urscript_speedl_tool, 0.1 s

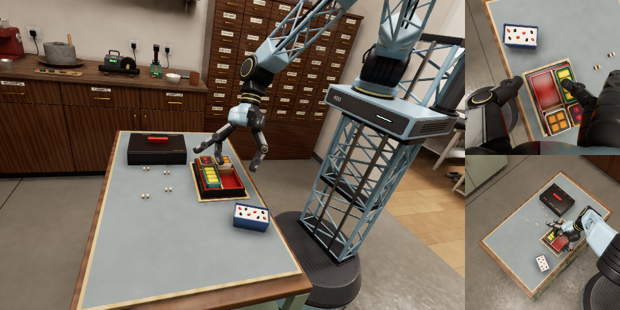R 74 376 632, -8 87 -48, -99 -3 10, 75, tips 0 -51 176, 30 123 159, 0 48 178, -30 125 157. Camera 497, 8 49 87, 99 -16 0

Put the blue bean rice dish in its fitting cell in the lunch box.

speedl(in_tool([0.055, -0.021, 0.033, 0.34, 0.01, -0.66]), a=5)
rq_move(128)
set_thumb([0.000, 0.000, 0.000])
set_index([0.000, 0.000, 0.000])
set_middle([0.000, 0.000, 0.000])
set_ring([0.000, 0.000, 0.000])
